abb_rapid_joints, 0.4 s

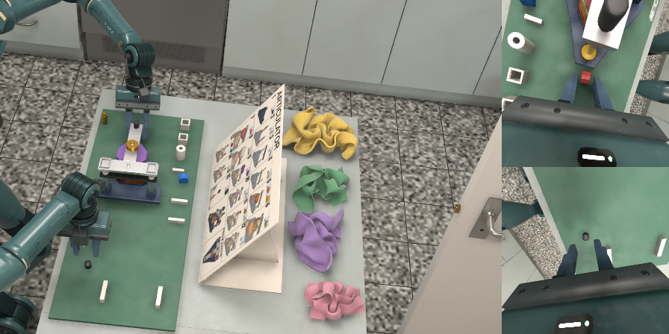R joints 82 56 -84 120 -95 92 -28, 391 -219 73, 0 0 -100, 100 1 0, 32. L joints 79 59 -89 107 -80 63 -42, 442 178 43, 3 -45 -89, -100 -7 0, 28. Torso joints 384. Base. Camera 672 -1226 1543, 4 66 -75, 99 6 10
T_ROB_R: MoveAbsJ [81.8,56.5,-84.1,119.7,-94.6,91.5,-27.7], vmax, fine, tool0;
T_ROB_R: g_MoveTo 32.2;
T_ROB_L: MoveAbsJ [78.8,58.7,-89.0,107.1,-80.2,62.6,-42.3], vmax, fine, tool0;
T_ROB_L: g_MoveTo 27.9;
Set_torso [384.4];
Set_base [0.0,0.0,0.0];

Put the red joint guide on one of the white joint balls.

T_ROB_L: MoveAbsJ [78.0,57.9,-89.4,106.8,-81.3,61.4,-41.4], vmax, fine, tool0;
Set_base [-0.1,-0.2,0.0];
